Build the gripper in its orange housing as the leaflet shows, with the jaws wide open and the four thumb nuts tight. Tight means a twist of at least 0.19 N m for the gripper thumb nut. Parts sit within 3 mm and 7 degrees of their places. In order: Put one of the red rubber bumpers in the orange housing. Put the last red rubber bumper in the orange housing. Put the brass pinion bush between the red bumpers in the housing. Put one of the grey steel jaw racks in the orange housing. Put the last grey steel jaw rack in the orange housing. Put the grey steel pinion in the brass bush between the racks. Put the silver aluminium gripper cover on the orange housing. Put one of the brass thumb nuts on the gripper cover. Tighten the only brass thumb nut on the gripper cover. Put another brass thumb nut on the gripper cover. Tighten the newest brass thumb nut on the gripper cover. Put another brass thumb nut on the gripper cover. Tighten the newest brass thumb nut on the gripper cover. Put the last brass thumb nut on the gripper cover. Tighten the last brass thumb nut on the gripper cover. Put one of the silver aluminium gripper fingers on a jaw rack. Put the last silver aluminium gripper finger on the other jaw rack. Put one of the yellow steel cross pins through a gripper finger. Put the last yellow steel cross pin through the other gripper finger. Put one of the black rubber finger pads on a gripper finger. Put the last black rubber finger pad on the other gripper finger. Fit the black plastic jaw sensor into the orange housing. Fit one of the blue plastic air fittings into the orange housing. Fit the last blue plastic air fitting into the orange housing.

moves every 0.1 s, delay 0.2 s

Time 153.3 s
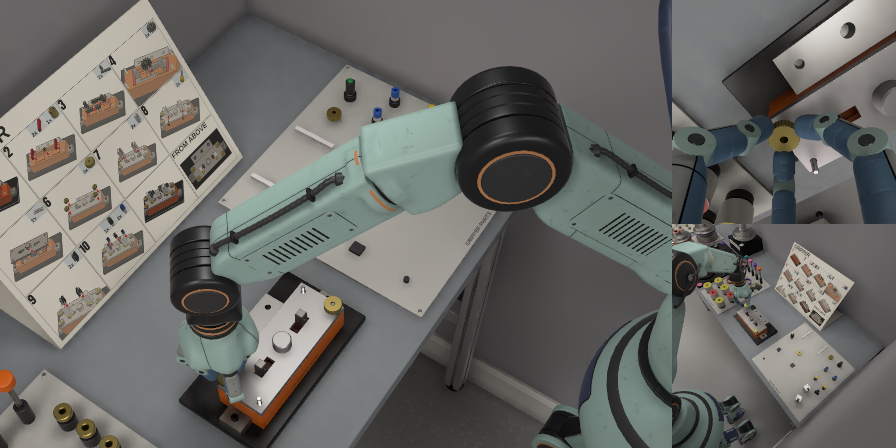C554 R468770385500600502599500484020t500482646i516508647m484509646e540660390

hold
R500500500500513500500
R500500500500527501500
R500501500500540501500
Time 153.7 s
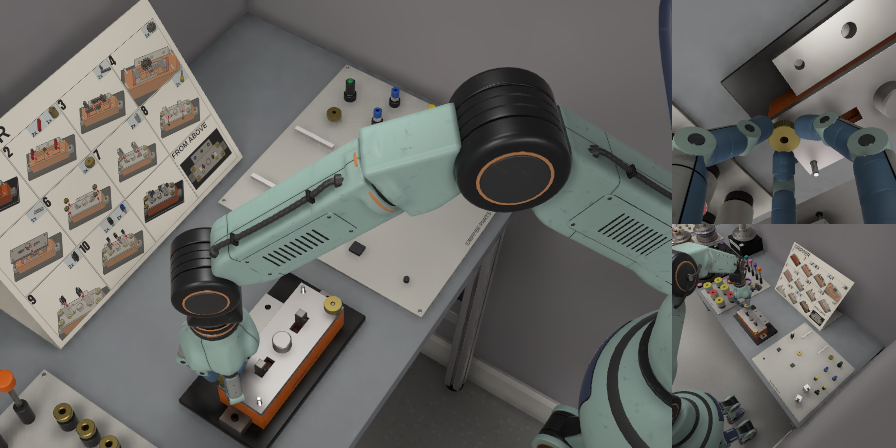C554 R468770385501600502597500477020t500482646i516508647m484509646e540660390

R500500500499550501500i491497496
R499500500499554501500
R499500500500554500500t500508497i489496495m508494496
R500500500500554500500t500509496i488495494
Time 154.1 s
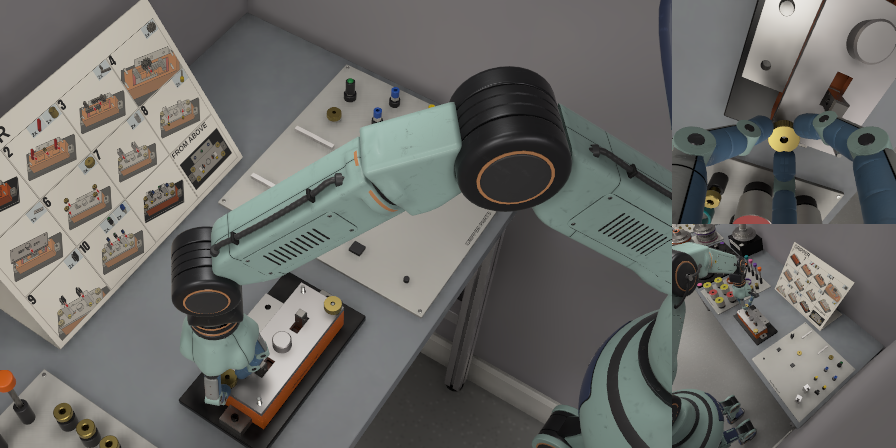C554 R468770385500600501560501420020t500482646i516508647m484510646e540660390

R500500500499555501500i487494494m509493495
R500500500499555501500
R499500500500555501500i488495494
R499500499500555500500
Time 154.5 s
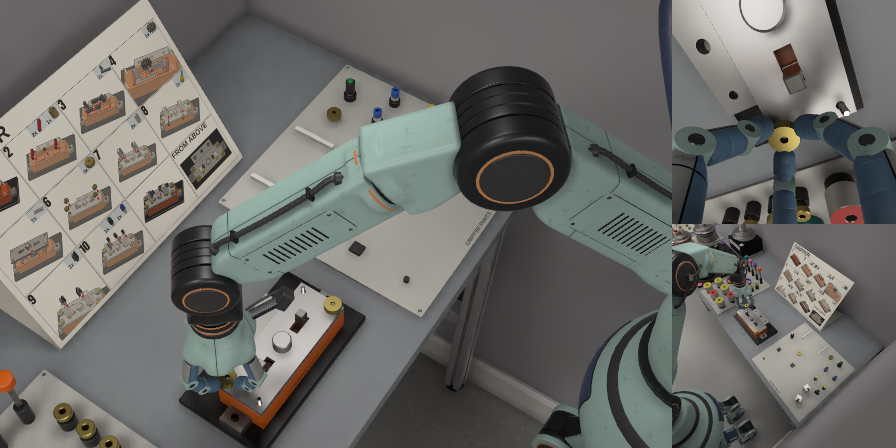C554 R468770385500600501493501400020t500482646i516508647m484510646e540660390

R499500500500554501500
R499500500500554501500
R499500500499554501500
R499500500499555501500
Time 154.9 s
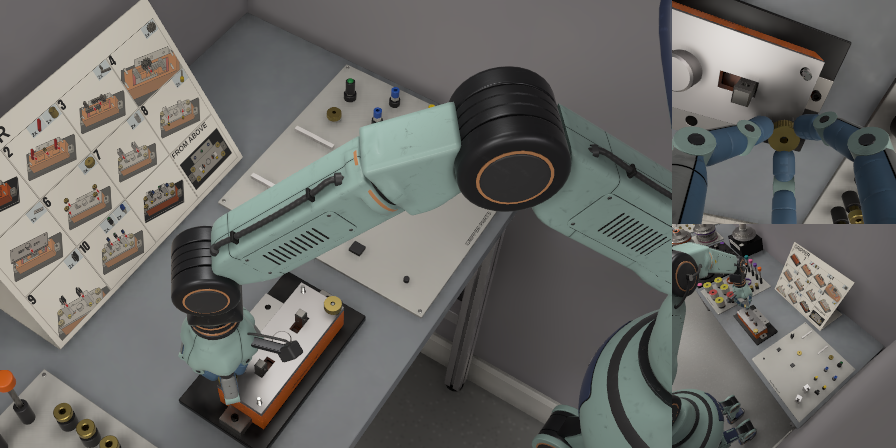C554 R468770385500600501422501438020t500482646i516508646m484509646e540660390

R500500500499555500500
R500500500500554500500
R500500500500554501500
R500500500500554501500
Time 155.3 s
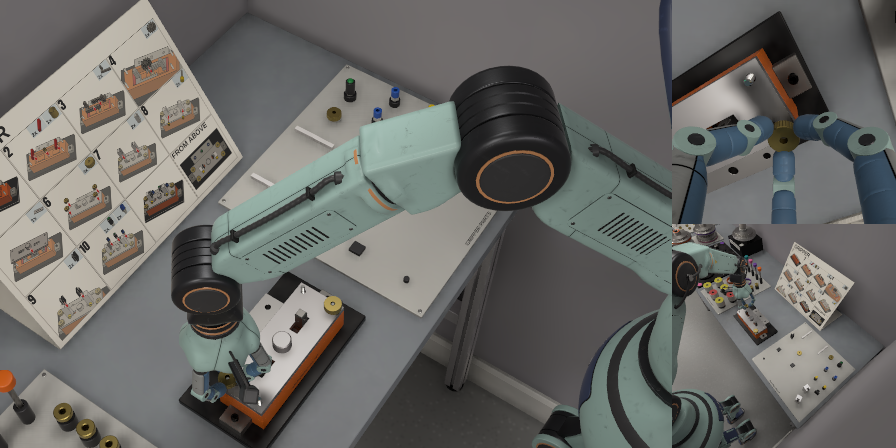C554 R468770385500600501403500526020t500482646i516508646m484509646e540660390

R500500501499554500500
R500500500499555500500
R500500500500554501500
R500500500500554500500
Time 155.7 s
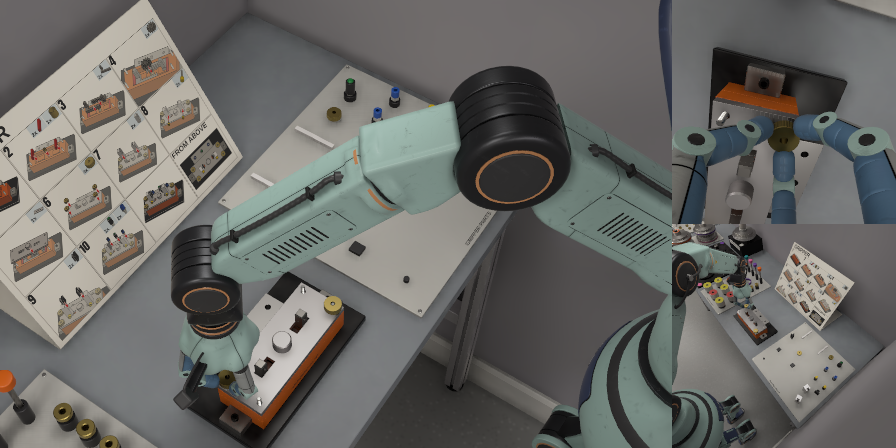C554 R468770385500600500453500588020t500482646i516508646m484509646e540660390

R500500500500554500500i488496494
R500500500500555500500
R500499500500554501500
R500500500500554500500
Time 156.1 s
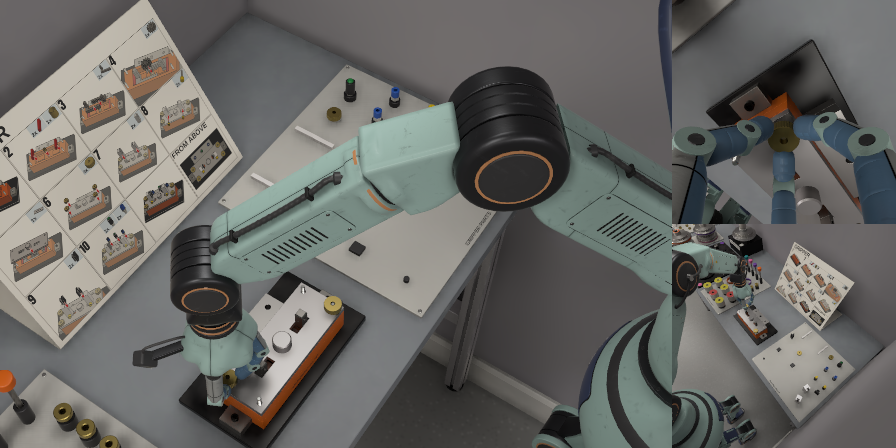C554 R468770385500600501522499597020t500482646i515508646m484509646e540660390

R500500500500553500500
R500499500500545500500
R500499500500532500500
R500500500500518500500
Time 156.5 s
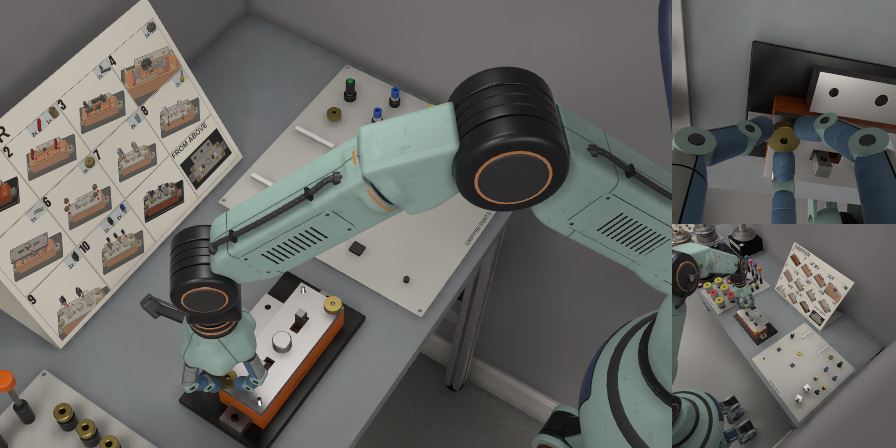C554 R468770385501600501585499552020t500483646i515509646m484509646e540661390

hold
Rt500506498i492497497m507495497
hold
R500499499500500500500t500504499i494498498m505496498
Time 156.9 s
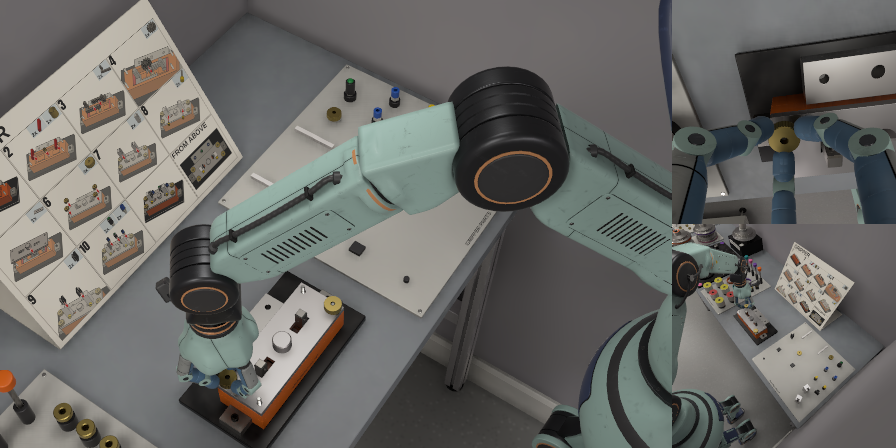C554 R468770385501600501595499532021t500482646i516509647m483509646e540661390

Rt500502499i498499499m502499499
R500500500t500499500i500500499m499500500
Rt500498500i502501500m498501500
Ri501501499
hold
R501500500500498500500m500499500
R501498500500488500500
R500496500500474500500t500499499
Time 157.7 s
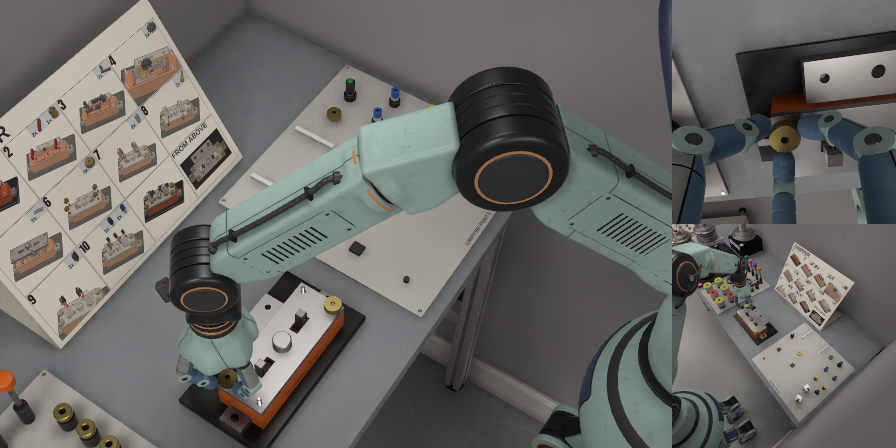C554 R468770385501600501595499532025t500480647i518510646m481511646e540661390

R500496500500460500500
R500498500500450500500t500499500i501500501m500501500
R500500500500446500500
R500501500500446500500t500499501
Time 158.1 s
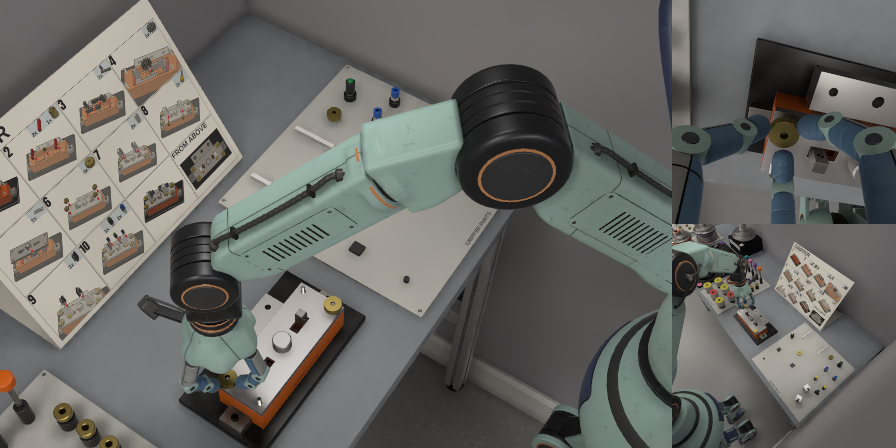C554 R468769385500600501563499578026t500479646i518511646m482510646e541660390

R500500500500445500500
R500500500500445500500
R500500500500445500500
R500500500500446500500
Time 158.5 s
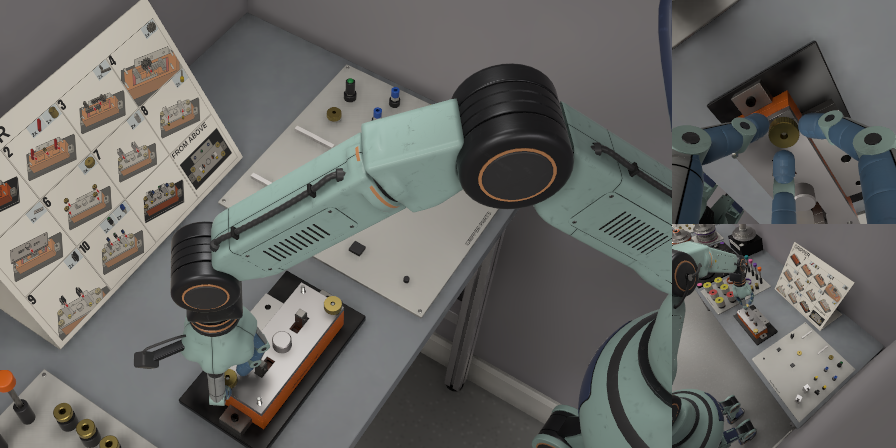C554 R468769385500600500485500599027t500478647i519511647m482511646e541660390

R500500500500445500500
R500500500500446500500
R500500500500444500500
R500500500500445500500
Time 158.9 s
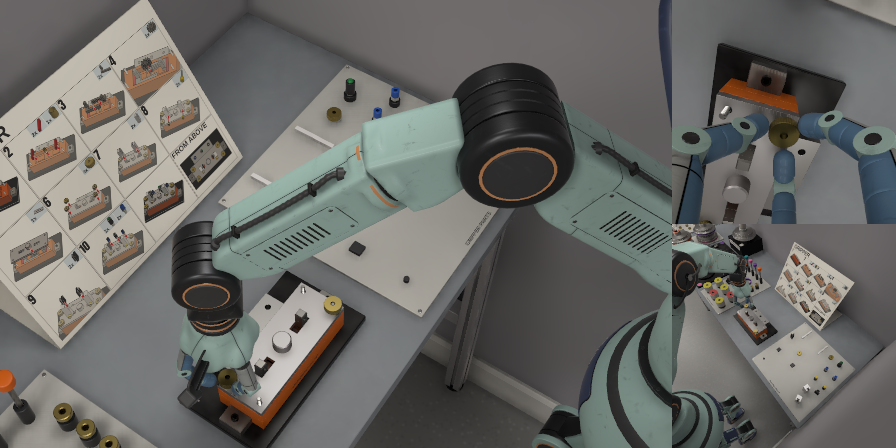C554 R468769385500600500418500557027t500478647i519511647m482511646e541660390

R500500500500445500500
R499500500501445500500
R499500500501445500500
R500500500500445500500
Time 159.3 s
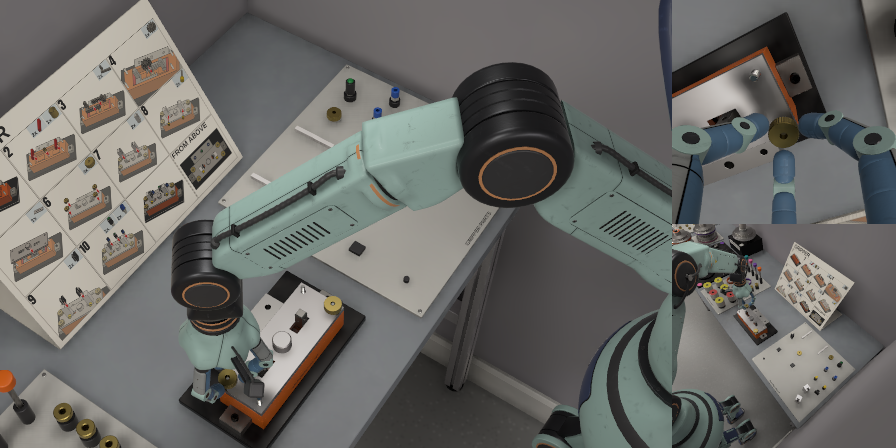C554 R468769385500600500403500478027t500478647i519511647m482511646e541660390

R501500500500445500500
R500500500500445500500
R500500500501444500500
R500500500501446500500
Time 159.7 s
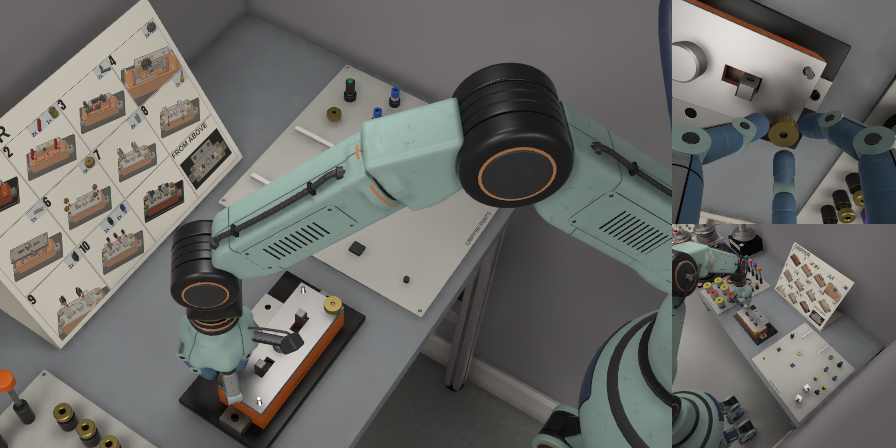C554 R468769385500600499451500413027t500478647i519511647m482511646e541660390

R500500500500445500500
R500500500500445500500
R500500500500445500500
R500500500501445500500
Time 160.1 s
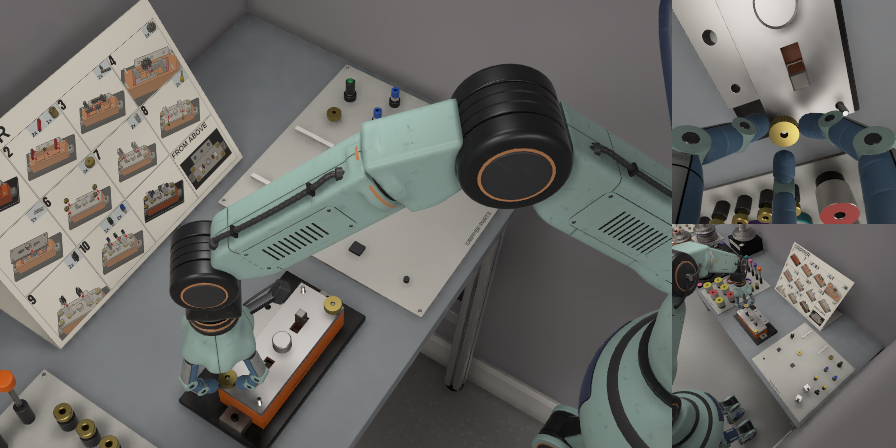C554 R468769385500600500531500405027t500478647i519511647m482511646e541660390

R500500500501445500500
R500501500500447500500
R500503500500455500500
R500504500500467500500
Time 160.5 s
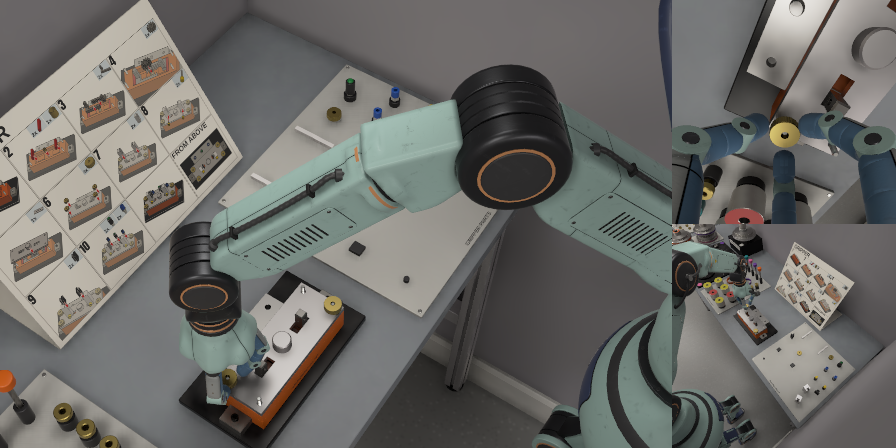C554 R468769385501600500591500458027t500478647i519511647m482511646e541660390

R500503500500481500500
R500501500
hold
hold
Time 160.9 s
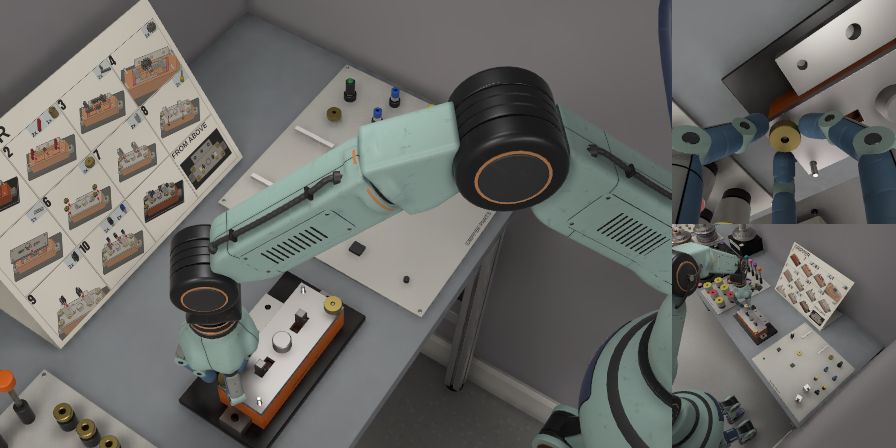C554 R468770385501600500599499488027t500478647i519511647m482511646e540661390

Rt500506500i495497500m504498500
hold
Rt500506500i495497500m504498500
Rt500502499i496498498m503498499
Rt500506496i492496495m507496496
